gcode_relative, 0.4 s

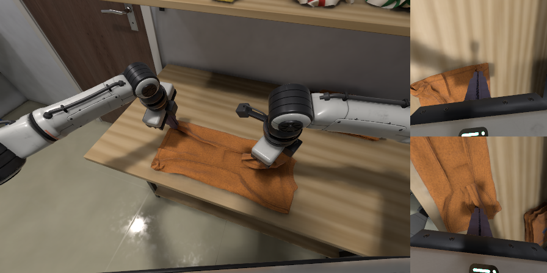R 404 -208 857, 21 -23 -95, 64 -70 31, 2. L 579 86 825, 34 -13 -93, 88 -32 36, 3. Base. Head -3 52. Camera 145 -4 1295, 62 -3 -78, -5 -100 0

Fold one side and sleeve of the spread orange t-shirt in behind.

T1 G91 G1 X9.8 Y4.6 Z13.3 A1.9 B2.1 C-2.3 S0.4
T2 G91 G1 X-3.2 Y1.6 Z6.6 A0.1 B0.5 C0.0 S1.4
